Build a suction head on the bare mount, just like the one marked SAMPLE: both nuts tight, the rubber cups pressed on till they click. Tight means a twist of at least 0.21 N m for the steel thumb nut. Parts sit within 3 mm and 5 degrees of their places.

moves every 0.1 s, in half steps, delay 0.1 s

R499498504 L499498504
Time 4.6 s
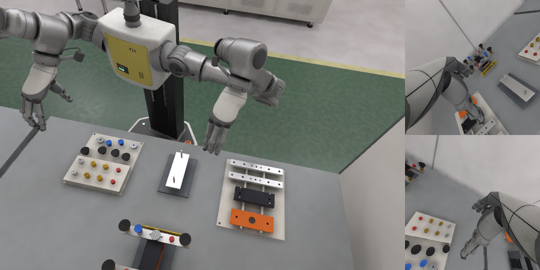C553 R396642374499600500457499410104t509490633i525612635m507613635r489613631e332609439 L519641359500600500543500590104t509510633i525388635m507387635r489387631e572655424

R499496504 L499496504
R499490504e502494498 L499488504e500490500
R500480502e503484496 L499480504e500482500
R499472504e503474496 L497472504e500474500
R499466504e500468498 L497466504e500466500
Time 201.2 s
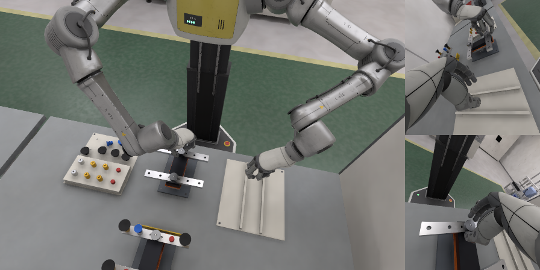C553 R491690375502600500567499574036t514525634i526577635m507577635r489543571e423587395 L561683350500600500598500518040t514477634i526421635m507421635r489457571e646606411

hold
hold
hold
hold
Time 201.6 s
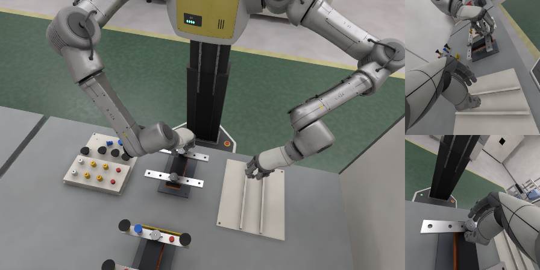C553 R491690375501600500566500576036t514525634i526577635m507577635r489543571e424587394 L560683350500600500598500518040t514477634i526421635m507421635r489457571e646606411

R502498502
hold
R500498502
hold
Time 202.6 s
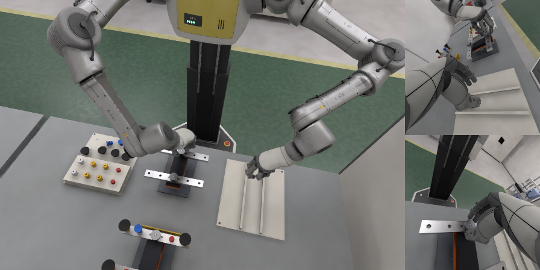C553 R491690375501600500566500575028t515528634i526573635m507572635r489543571e424587394 L561683350500600500598500519040t514477634i526421635m507421635r489457571e646606411

R499500504i500496500m500495500
R500498502500504500500i500496500m500494500
R500498502500506500500i500496500m500499499
R498498502500510498500i500496500
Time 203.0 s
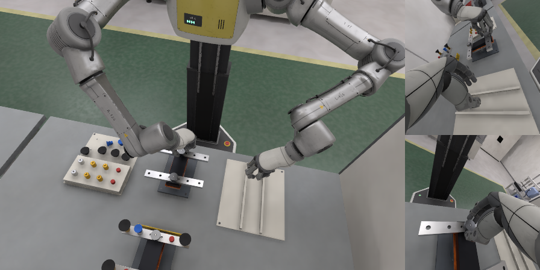C553 R491690375500600500568499573025t515527634i526569635m507568636r489543571e424587394 L561683350500600500598500518040t514477634i526421635m507421635r489457571e646606411

R498500502498520498500t501506499i499499499m499496498
R498500502498554500500t501513497i498496498m499492497r500500497
R498500502500586500500t502519495i498493497m499489496
R497498504500600500500t501517496m500491497r500500497
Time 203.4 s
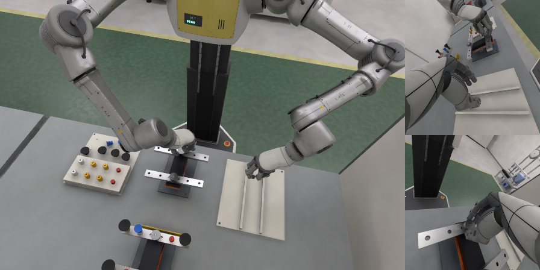C553 R492691375500600500587500550022t515529634i526568635m507567635r489543569e418587396 L561683350500600500598500518040t514477634i526421635m507421635r489457571e646606411

R497498504498602500500t501518495i499491498m500491497r500500497
R497498504498602498500t501519495r500500497
R499498504498604498500t501519495r500500497
R499498504500604498500t501519494r500501497
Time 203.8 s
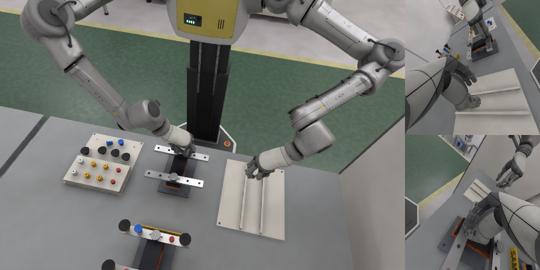C553 R491691374500600500597500475021t515529634i526567635m507566635r489543566e407582401 L561683350500600500598500519040t514477634i526421635m507421635r489457571e646606411

R499498504500602500500t501519494i498492497r500501497
R501498506498602500500t501519494r500501497
R501498506498604502500t501519494r500501498
R501498506500604502500t501519495e555538477
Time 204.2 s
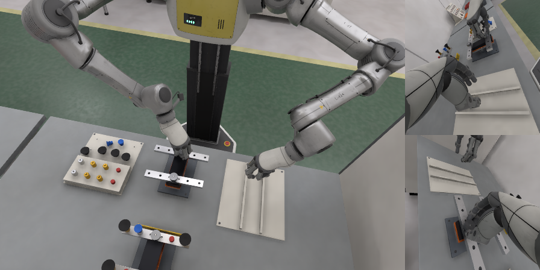C553 R491691374501600500551499414021t515529634i526567635m507565635r489545562e410581399 L561683350500600500598500518040t514477634i526421635m507421635r489457571e646606411

R503498507500602502500t500519495r500502499e565538474
R503498507500602502500t500519495
R503498505500602502500t500519495e566552483
R505498505500602502500t500519495
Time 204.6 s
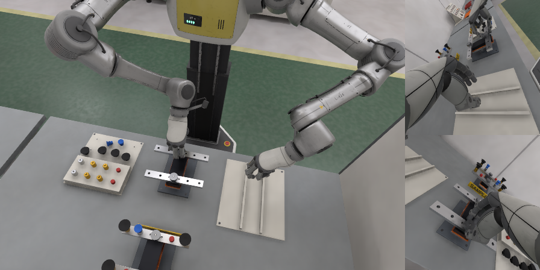C553 R490691375501600500475500403021t515530634i526567635m506565635r489547560e421590395 L561683350500600500598500518040t514477634i526421635m507421635r489457571e646606411

R505498505499596504500t500519494e562550490
R505498505500560502500t500518494m500491496
R506498503500520502500t500518494
Rt499517495i498490497
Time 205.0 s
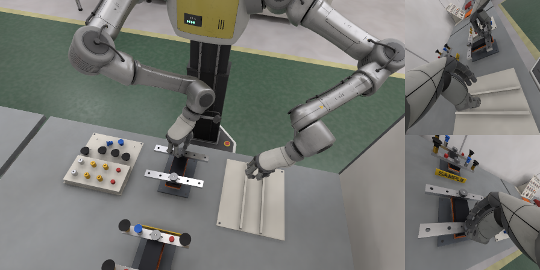C553 R491691375499600500427500431020t515531633i526568635m506566635r489547560e431599394 L561683350500600500598500518040t514477634i526421635m507421635r489457571e646606411

Rt499517495
Rt499513497i498493498m500492497
Rt500504499i499498499m500497499
R504496501t500500499i500501500m500501500
Rt500499500
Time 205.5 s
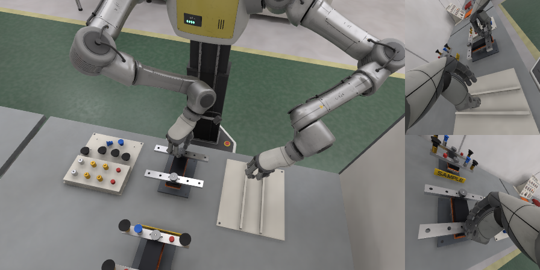C553 R491691375498600500428499431022t515530634i526569635m506567636r489547560e432599394 L561683350500600500598500518040t514477634i526421635m507421635r489457571e646606411

R504494503498496498500i500501500m500501500
R502494502498490498500t500499500
R502496502500478500500t500497500i500503500m500502499
R502496500500444500500t499495500i500506500m500507499r500499503e480470501
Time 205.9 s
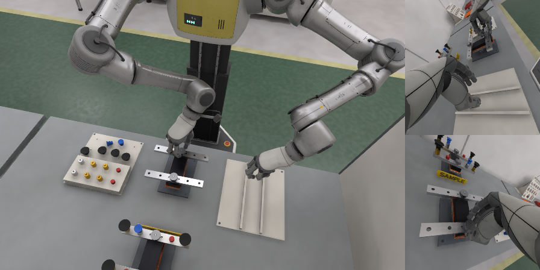C553 R491690375499600500431499427026t515528634i526571635m506570636r489547560e431599394 L561683350500600500598500519040t514477634i526421635m507421635r489457571e646606411

R500498500500412500500t499497500m501509498r500499506
R497498504500400498500i499503500m501506499r500499506e443446511
R497498506500396498500m500502500r500499506
R497498504500396498500m500499501r500498504e436456522
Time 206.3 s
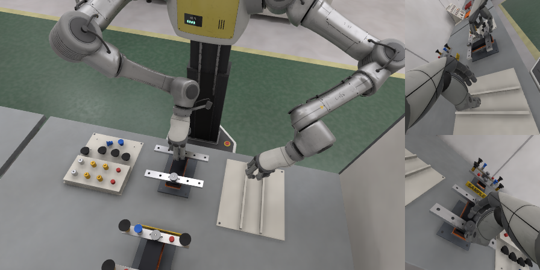C553 R492690374499600499489499401036t514525634i526576635m507578634r489545567e424590394 L561683350500600500598500519040t514477634i526421635m507421635r489457571e646606411

R497500504500396498500r500498504e439458524 Le498500498
R497500504502394498500
R497498504502394498500e450476522
R496496501503396496500
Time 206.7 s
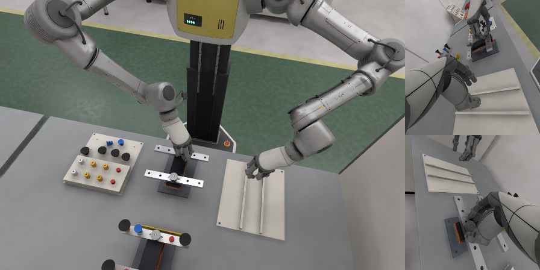C553 R492690375499600499563500422036t514525634i525576635m507577635r489543571e412581399 L561683350500600500598500519040t514477634i526421635m507421635r489457571e646606411

R494498501503396496500
R493498503502396498500
R496498501502396498500
R498498502502396498500
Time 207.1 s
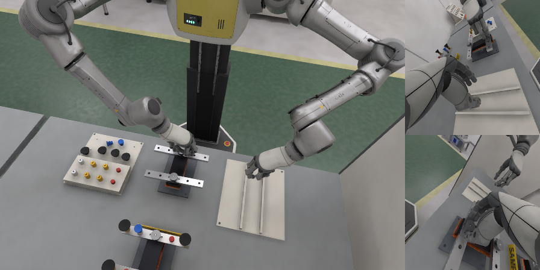C553 R491690375500600499599500490036t514525634i525576635m507577635r489543571e407581401 L560683350500600500598500519040t514477634i526421635m507421635r489457571e646606411

R498498502502396500500e553530476
R500498502502396500500
R502498502502404500500
R502498500502440500500
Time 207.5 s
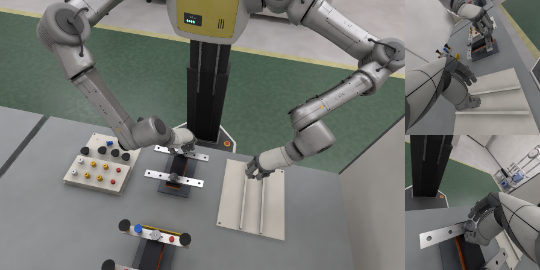C553 R491690375501600499578499563036t514525634i525576635m507577635r489543571e417586397 L561683350500600500598500519040t514477634i526421635m507421635r489457571e646605411

R500498502
hold
hold
hold
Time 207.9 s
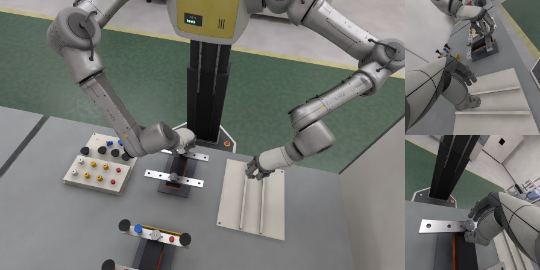C553 R491690375501600500566499576036t514525634i525576635m507577635r489543571e424587394 L560683350500600500598500518040t514477634i526421635m507421635r489457571e646606411

hold
R500500502t500502501i500497500m500497500
R500500502t500503501i500496500m500495500
R498502502t501504500i500496500m500495500
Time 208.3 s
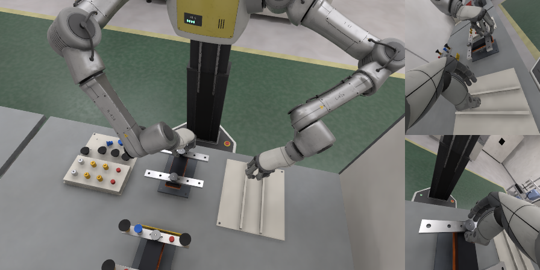C553 R491690375501600500566499575033t514525634i525575635m507575635r489543571e424588394 L561683350500600500598500519040t514477634i526421635m507421635r489457571e646606411

R498502502500502500500t501505500i500496500m500495500
Rt501505500i500496500m500495500
R499498504500502500500i500496500m500495500
R499498504500504500500t500501500i500499500m500499500
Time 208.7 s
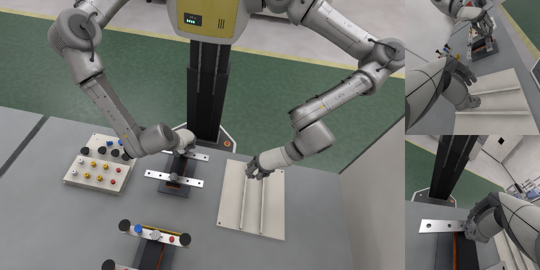C553 R491691375501600500566499575024t515530635i526571636m507570636r489543571e424588394 L561683350500600500598500518040t514477634i526421635m507421635r489457571e646606411

R497498504500506500500t501509498i499497499m500497499r500500499
R497498504500510500500t502517495i499494498m500494497r500500497
R497500504500520500500t502521493i499491497m499491496
R499498504498554500500t502520494r500500497
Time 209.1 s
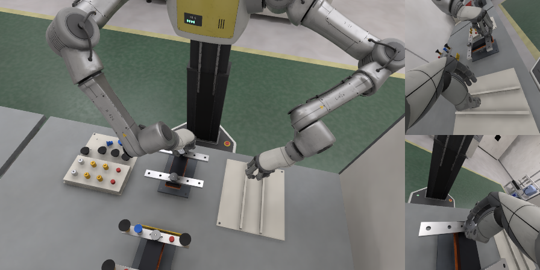C553 R491691375501600500571499570022t515531634i525570635m507568635r489543569e423588395 L561683350500600500598500519040t514477634i526421635m507421635r489457571e646606411

R499498504498586500500t502520494i499489497m499491497r500500497
R499498506500600498500t502520494m500493498r500500497
R499498506500604498500t502520494r500500497
R499498506498604498500t502521494r500501497
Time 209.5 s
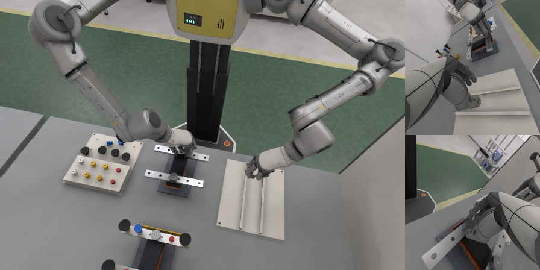C553 R491691375500600500599500514020t515531634i527569635m506566635r489543566e411586399 L560683350500600500598500518040t514477634i526421635m507421635r489457571e646605411

R501498506498604500500t502521493r500501497
R501498506500602500500t502521493r500501497
R503498505498602500500t502521493r500501498
R503498505498604500500t502521493m500494497
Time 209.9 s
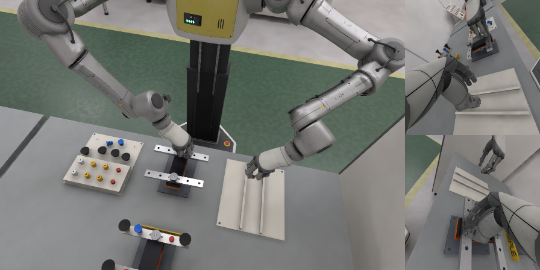C553 R491691374500600500580500440020t515531634i527568635m506566635r489545562e408579401 L560683350500600500598500518040t514477634i526421635m507421635r489457571e646606411

R503496505498604500500t502521494i498492498r500502499e522546489
R503498505498604502500t502522494m500495498
R503498505500602502500t502522493e550558482
R506498503500602502500t502522493i498491497e562554480
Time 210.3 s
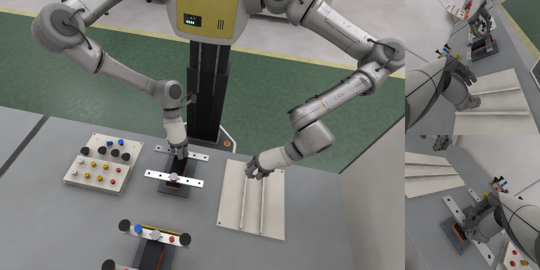C553 R491691375500600500514500401020t515531634i526569635m506566635r489547560e413587398 L560682350500600500598500519040t514477634i526421635m507421635r489457571e646606411

R506498501498604502500t502521494i498490497e570556481
R506498501498604502500t502521493
R504498501500596502500t502521493e560552492
R504498501500558502500t502521493
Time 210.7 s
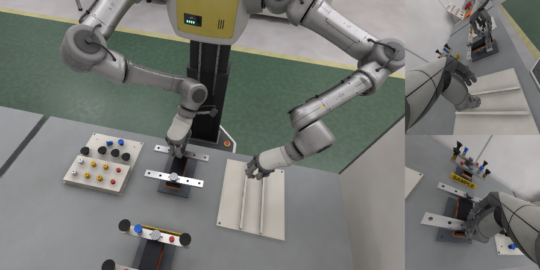C553 R491691375500600500434500425020t515531634i526569635m506566635r489547560e428602395 L561683350500600500598500518040t514477634i526421635m507421635r489457571e646606411

R504498501500520502500t501521494
R504498501500504502500t501520494
Rt501520494
R502498498t501520493
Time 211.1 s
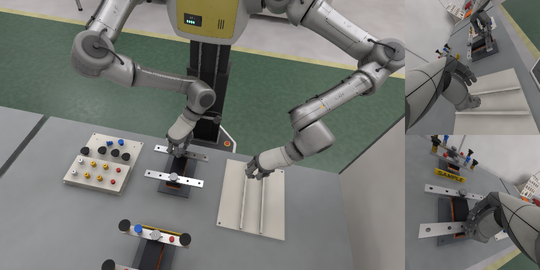C553 R491691375499600500427500431020t516532634i526570635m506567635r489547560e430603395 L560683350500600500598500519040t514477634i526421635m507421635r489457571e646606410

Rt501515496i498492498m500495498
Rt500505499i499497499m500498499
Rt500499500i500501500m500501500
R502496500498498500500
R502496500498496500500i500501500m500501500
R502496500500490498500t500500499i500501500m500501500
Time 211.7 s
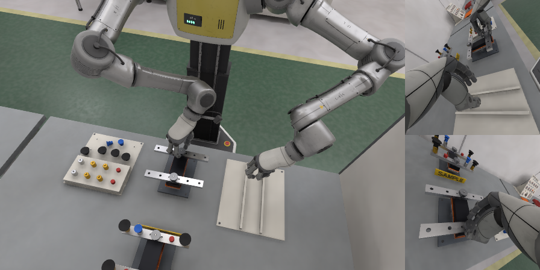C553 R491691375499600500428499430024t515530634i526571636m506568635r489547560e430603395 L561683350500600500598500519040t514477634i526421635m507421635r489457571e646606411

R502494502500478498500t500498500i500503500m500503500
R500494502500446500500t499493500i500506500m501508500r500499503
R500498500500414500500t499495500i500504500m501508499r500499506e455452505
R498498502500398498500r500499506e441442510
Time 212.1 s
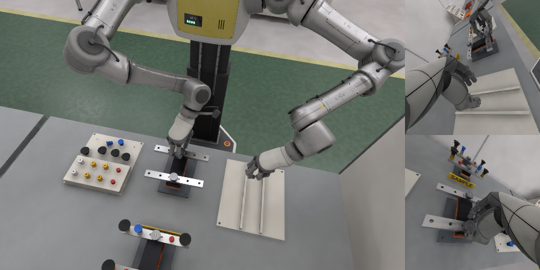C553 R491690375499600500452499412033t515526634i526576636m506575635r489546562e427600395 L561683350500600500598500519040t514477634i526421635m507421635r489457571e646606411

R497498504500394498500m500501500r500499506e434446517
R497498504500394498500r500498505e436452522
R497498504500396498500e441454523
R497496504501396496500m500499500r500499502e450458522
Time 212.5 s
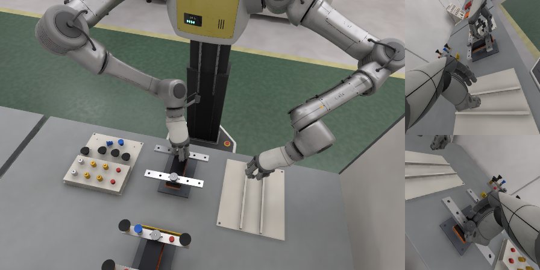C553 R492690375498600499538500407036t514524634i526576636m507577635r489544570e412585399 L560683350500600500598500519040t514477634i526421635m507421635r489457571e646606411

R498496502501394496500
R496498501502394498500
R496498501502396498500
R496498501502396498500
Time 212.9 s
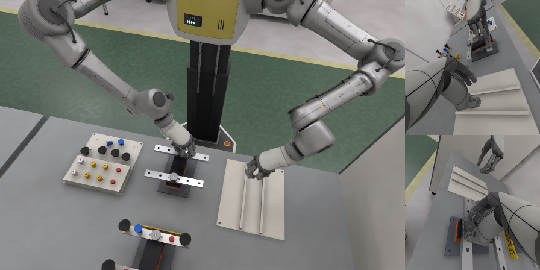C553 R492690375499600498589500453036t514524634i526576636m507577635r489543571e407581401 L561683350500600500598500519040t514477634i526421635m507421635r489457571e646606411

R496500501502396498500
R498498502502396498500
R498498500502396498500e559526473 Le495504495
R500496500502396500500
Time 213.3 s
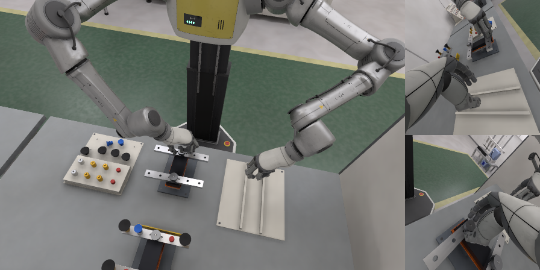C553 R491690375501600498595500530036t514524634i526576636m507577635r489543571e411583399 L561683350500600500598500519040t514477634i526421635m507421635r489457571e646606411

R500498502502404502500
R500496500502440502500
R500496502
hold
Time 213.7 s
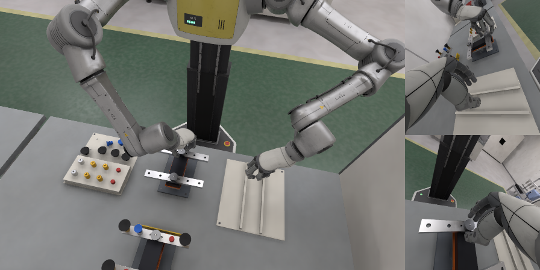C553 R491690375501600500565499576036t514524634i526576636m507577635r489543571e425585394 L561683350500600500598500518040t514477634i526421635m507421635r489457571e646606411

hold
hold
hold
R500500502t500502500i500496500m500497500
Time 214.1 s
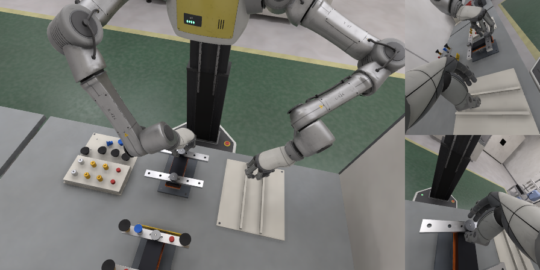C553 R491690375501600500565500576036t514524634i526576636m507577635r489543571e426585393 L560683350500600500598500518040t514477634i526421635m507421635r489457571e646606411

R500502502t501504500i500494500m500495500
Ri500494500
R497500504500502500500t501503500i500494499m500495500
R497500504t500503500i500494499m500495500
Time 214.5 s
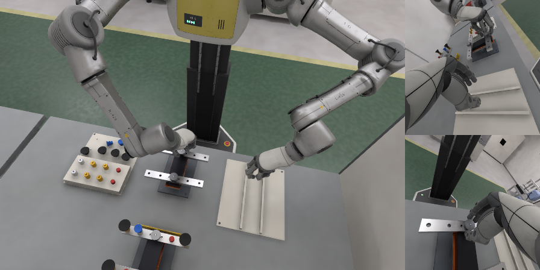C553 R491690375501600500565500576027t515528634i526571636m507572635r489543571e426586393 L561683350500600500598500519040t514477634i526421635m507421635r489457571e646606411

R497500504500502500500i499499500m500495500
R498498502500504500500t500499500m500495500
R498498502500506500500t500503499i499497499m500499499
R498500502500510500500t501511498i499493498m500496498r500500497
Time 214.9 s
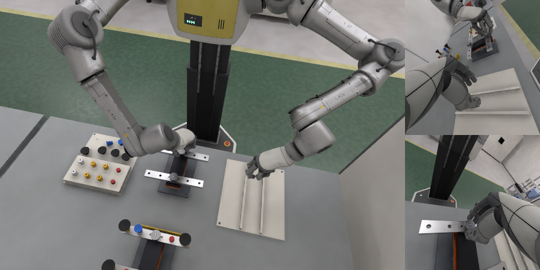C553 R491691375500600500567499574025t515528634i526570636m507568636r489543571e426586394 L561683350500600500598500519040t514477634i526421635m507421635r489457571e646606411

R498498502500520498500t501514497i499492498m500494497
R498498502498554498500t501513497r500500497
R498498502498586500500t501513497i499491498m500494498r500500497
R497498504500600500500t501515496i498490497m500494498r500500497
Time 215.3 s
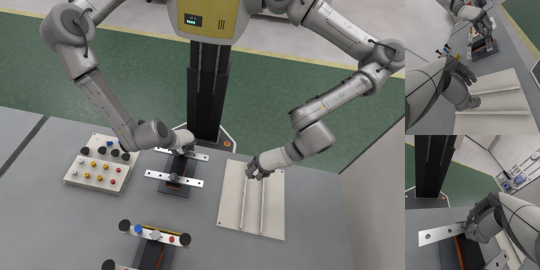C553 R491691375500600500586500551021t515531634i526569636m507567635r489543568e420586396 L561683350500600500598500518040t514477634i526421635m507421635r489457571e646606411

R497498504500604498500t501517495i498489497m500493497r500500497
R499498504498604498500t501519495i498489497m499492497r500501497
R499498504498604500500t501519495r500501497
R499498504498604500500t501519494r500501497
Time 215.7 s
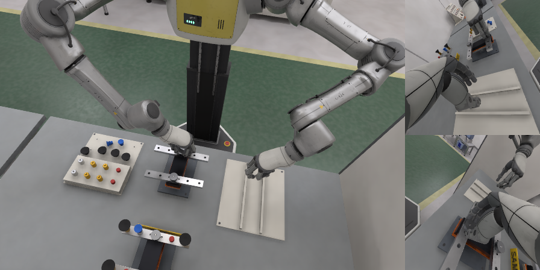C553 R491691374500600500594500467020t515530634i526568636m506566634r489544563e407581401 L560683350500600500598500519040t514477634i526421635m507421635r489457571e646606411

R501498504498604500500t501519494m500494497
R501498504498604500500t501520494r500501498e524518488 Le497502495
R501498504498604500500t501520494m500495498
R503498505500602502500t501520494r500502499e550542478
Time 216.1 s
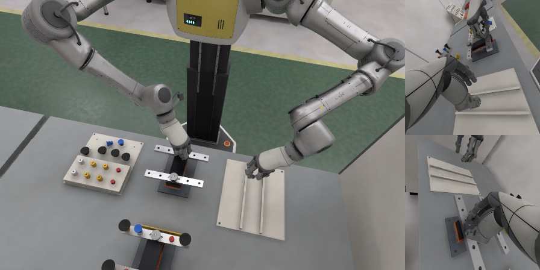C553 R491691374501600500542499409020t515530634i526568636m506565634r489545561e410585400 L560683350500600500598500519040t514477634i526421635m507421635r489457571e646606411

R504498503500602502500t501520494e561544476
R504498503498604502500t501520494e569550477
R504498503498604502500t501520494e570554481
R504498503499602504500t501520494
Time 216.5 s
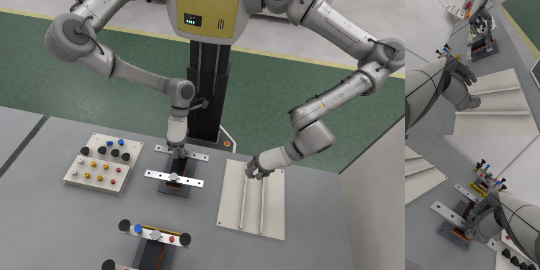C553 R491691375501600500475500403020t515530634i526568636m506565634r489547560e419592396 L560683350500600500598500518040t514477634i526421635m507421635r489457571e646606410

R504498503499596504500t501520494e560554492
R504498503500560502500t501520494
R504498501500522502500t501520494i498489496
R504498501t501519494
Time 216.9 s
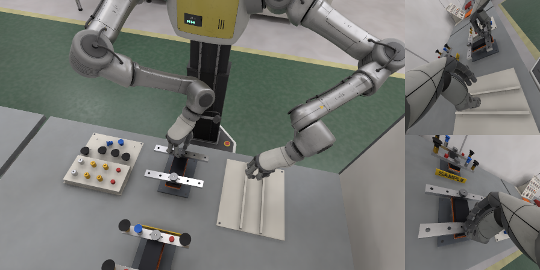C553 R491691375499600500428500431020t515531634i526568636m506566635r489547560e429603395 L561683350500600500598500518040t514477634i526421635m507421635r489457571e646606410

Rt501519494
Rt501519494
Rt501519494
Rt500514496i498491497m501496498
Rt500505499i499497499m500498499
R502498500498498498500t500499500i500501500m499500500
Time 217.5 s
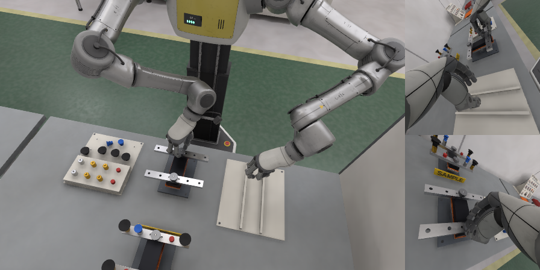C553 R491691375498600500427499431020t515531634i526568636m506566635r489547560e430603395 L561683350500600500598500518040t514477634i526421635m507421635r489457571e646606410

Rm499500500
R504496501500496500500t500499500m500501500
R502494502500490500500i500501500
R502494502500478500500t500497500i500503500m501503500
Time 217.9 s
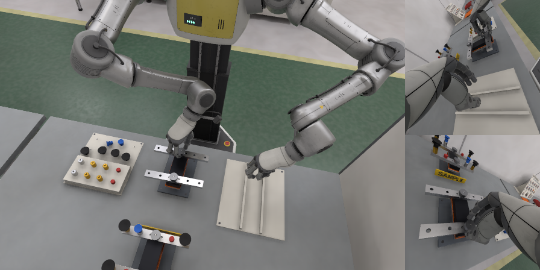C553 R491691375499600500428499430024t515529634i526570636m505568635r489547560e430603395 L561683350500600500598500519040t514477634i526421635m507421635r489457571e646606411

R500496502500448498500t499495500i500508500m501508500r500499503e476466500
R500498502500418498500i500506500m501509500r500497506
R497498504500404500500t500498500i500503500r500497507e446448509
R497498504500400498500m500502500r500498507e443450515
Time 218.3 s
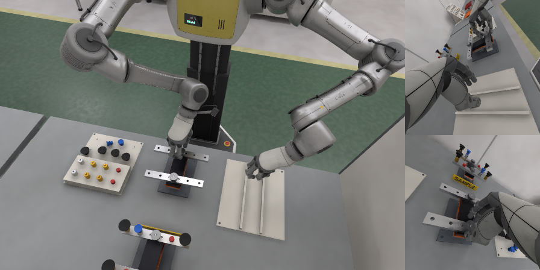C553 R491690374499600500459499409035t514525634i526577636m506575635r489545563e425596395 L561683350500600500598500519040t514477634i526421635m507421635r489457571e646606410

R497498504500400498500m500499500e438452520
R497498504500400498500r500500503e444454521
R498498502501400496500
R498498502503400496500r500500501e456470521
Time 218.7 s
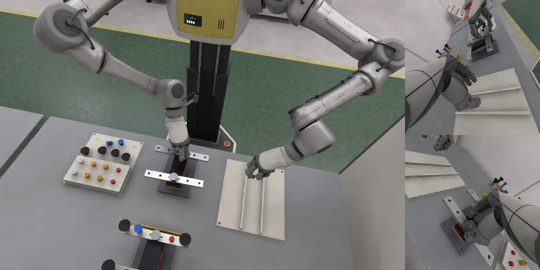C553 R491690375498600499532499405036t514524634i526577636m506577635r489543570e413585398 L560683350500600500598500519040t514477634i526421635m507421635r489457571e646606411

R498498502502400498500
R498498502500400498500
R496496501503402496500
R495498503502402498500
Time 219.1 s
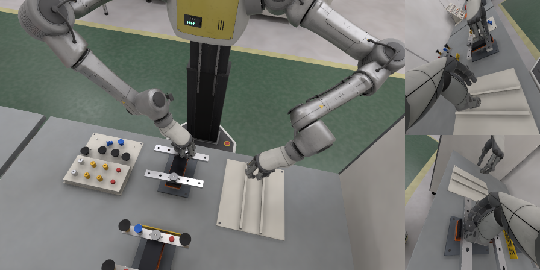C553 R492690375499600498589500454036t514524634i526577636m506577635r489543571e407581401 L561683350500600500598500519040t514477634i526421635m507421635r489457571e646606411

R498498502502402498500
R498498502502400500500
R500498500502402500500
R500498500502408500500
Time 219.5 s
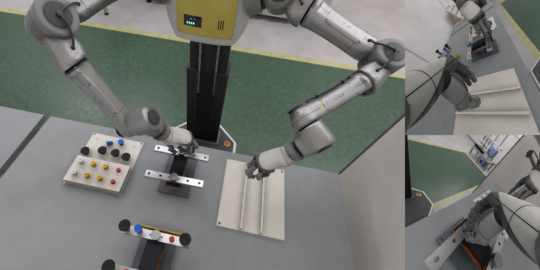C553 R491690375501600499594500535036t514524634i526577636m506577635r489543571e416584397 L560683350500600500598500519040t514477634i526421635m507421635r489457571e646606411

R500498502502442500500
hold
hold
hold
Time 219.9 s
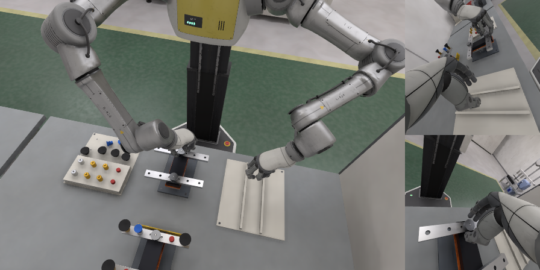C553 R491690375501600500576499565036t514524634i526577636m506577635r489543571e421585395 L561683350500600500598500518040t514477634i526421635m507421635r489457571e646606411

hold
hold
Rt500503500i500495500m500497500
R500500502t501504500i500494500m500495500
